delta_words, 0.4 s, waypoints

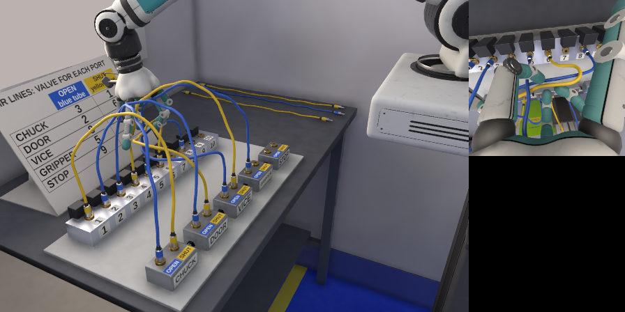R -205 420 929, 21 98 1, 98 -21 7, 25, tips 0 -19 133, 113 -37 129, 13 19 133, -11 16 133, -116 -38 125. Base. Camera 1442, 0 47 88, 100 1 0

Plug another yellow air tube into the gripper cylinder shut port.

R right 29 up 143 away 51 tipaway 14 ccw 15 tipleft 8 close 3t500500501i500500500m499496500r500500500l504501504 B500500500
